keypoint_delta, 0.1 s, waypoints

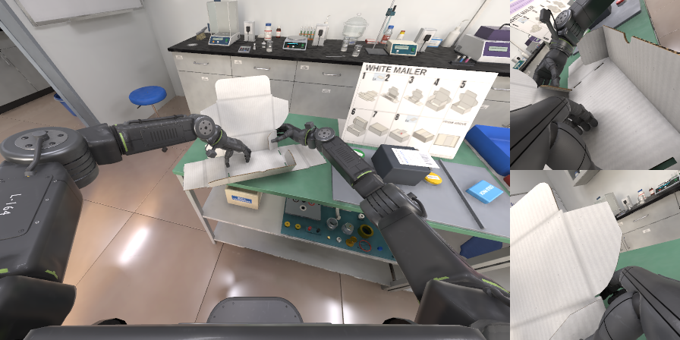R 73 420 570, -95 32 -3, -4 0 100, 65, tips 12 3 105, 18 78 105, 4 81 105, -11 81 102, -23 81 89. L -65 459 451, 0 100 1, -93 1 -38, 63, tips 12 -1 105, 17 -76 106, 3 -79 105, -10 -80 102, -23 -79 90. Base. Head 0 48. Camera 1273, 0 74 67, 100 0 0

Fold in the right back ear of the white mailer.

R493501495502499500500500491t500493499i500489500m500488500r500487500l500491502 L500513500494499497502500500t500500500i500498500m500500500r500500500l499499499 B500500500 E499500
